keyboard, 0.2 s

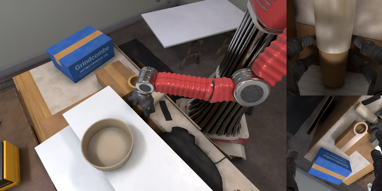R 80 299 702, 0 100 0, -14 0 -99, 126, tips 18 -74 147, 18 74 147, -18 74 147, -18 -74 147. L -16 720 444, -12 99 9, 70 15 -69, 62, tips 18 38 146, 18 -40 146, -18 -38 147, -18 37 146. Camera 761, 0 81 59, 100 0 0

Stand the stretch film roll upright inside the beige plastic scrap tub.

L> z4 thumb 0 -2 0 index 0 3 0 middle 0 2 0 ring 0 -2 0
